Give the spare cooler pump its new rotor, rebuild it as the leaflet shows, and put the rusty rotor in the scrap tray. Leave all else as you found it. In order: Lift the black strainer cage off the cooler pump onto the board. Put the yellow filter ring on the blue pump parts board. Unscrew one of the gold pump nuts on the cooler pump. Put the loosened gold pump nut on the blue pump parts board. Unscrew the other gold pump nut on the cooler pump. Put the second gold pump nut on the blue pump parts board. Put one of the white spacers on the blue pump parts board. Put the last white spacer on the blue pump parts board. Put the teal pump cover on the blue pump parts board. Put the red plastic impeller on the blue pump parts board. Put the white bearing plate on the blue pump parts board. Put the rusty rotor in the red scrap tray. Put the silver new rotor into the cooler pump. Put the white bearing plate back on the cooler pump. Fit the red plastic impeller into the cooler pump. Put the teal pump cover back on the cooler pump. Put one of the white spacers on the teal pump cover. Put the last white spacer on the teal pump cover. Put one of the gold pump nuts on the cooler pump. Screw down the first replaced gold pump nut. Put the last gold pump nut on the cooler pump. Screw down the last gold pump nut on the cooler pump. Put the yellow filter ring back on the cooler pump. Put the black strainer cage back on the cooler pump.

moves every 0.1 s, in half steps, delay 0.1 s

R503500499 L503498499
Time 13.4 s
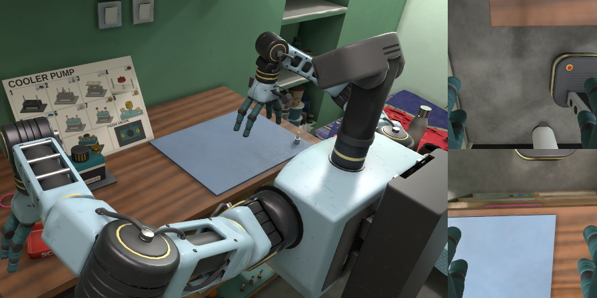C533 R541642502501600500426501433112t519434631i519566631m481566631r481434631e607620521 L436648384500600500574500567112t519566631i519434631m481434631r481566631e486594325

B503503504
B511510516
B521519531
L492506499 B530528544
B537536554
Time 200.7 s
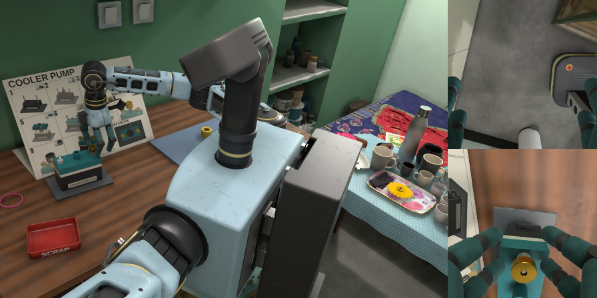C533 R427675506499600501562501422036t518474631i519526631m481526631r481474631e503627515 L401648327500600500544500590112t519566631i519434631m481434631r481566631e470593291

R508500484498614499500
R504500482498614499500
R502500482500612500500
R498498482500612500500
R495498483500612500500
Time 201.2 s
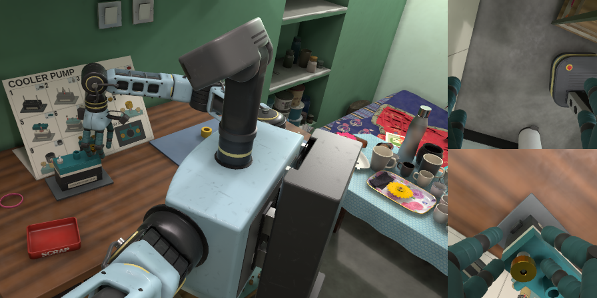C533 R429675501500600501480501402036t518474631i519526631m481526631r481474631e503629515 L401648327500600500544500590112t519566631i519434631m481434631r481566631e470593291

R493500485499606502500
R493500489499588502500
R496498494499562502500
R499498497500534500500
hold
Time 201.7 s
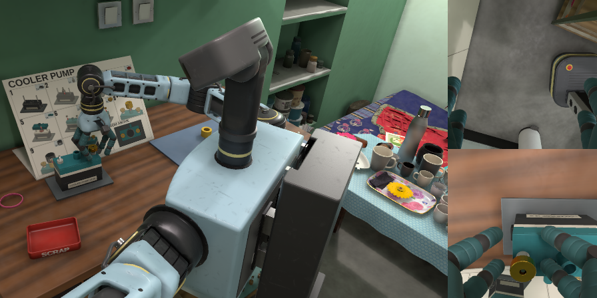C533 R427675498500600501419501441036t518474631i519526631m481526631r481474631e501630514 L401648327500600500544500590112t519566631i519434631m481434631r481566631e470593291

hold
hold
Rt500504500i500496500m500496500r500504500
Rt500506500i500494500m500495500r500505500
Rm500495500r500505500
Rt500506500i500494500m500495500r500505500
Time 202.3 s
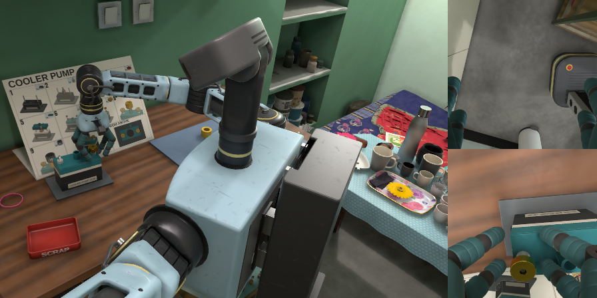C533 R426675498501600501416501446030t518477631i519523631m481524631r481476631e501630513 L401648327500600500544500590112t519566631i519434631m481434631r481566631e470593291

Rt500506500i500494500m500495500r500505500
Rt500506500i500494500m500495500r500505500
Rt500506500i500494500m500500499r500505500
Rt500506500i500494500m500501500r500500499
Rt500506500i500494500r500500499
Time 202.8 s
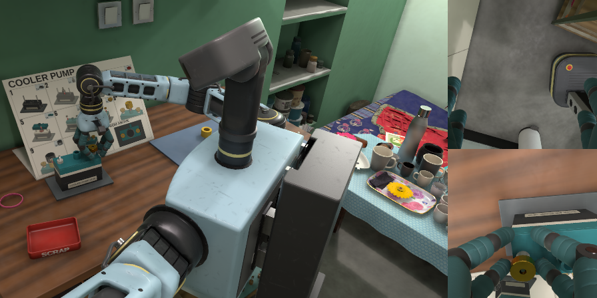C533 R426675498501600501416501446013t518486631i519515631m481520632r481481632e501630513 L401648327500600500544500590112t519566631i519434631m481434631r481566631e470593291

Rt500506500i500494500
Rt500506500i500494500m500499500
Rt500503499
Rt501503498i500495497m500493498r500505499
Rt501505496i500490494m500488496r500511497
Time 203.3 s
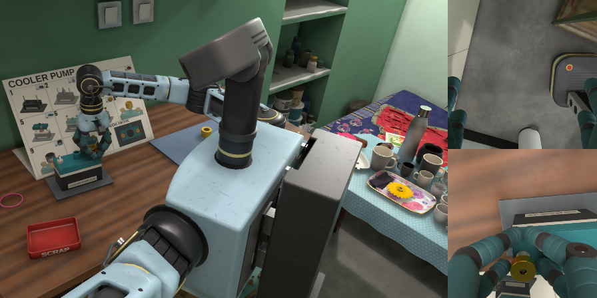C533 R426675498501600501416501446000t518494631i519507632m481521631r481480631e501630513 L401648327500600500544500590112t519566631i519434631m481434631r481566631e470593291

Rt500509495i500485491m500483493r500517494
Rm500483494
Ri500487493m500484494
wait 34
R504498501500492500500
R506498502500482500500
R507500505500466500500
R509500505500452500500
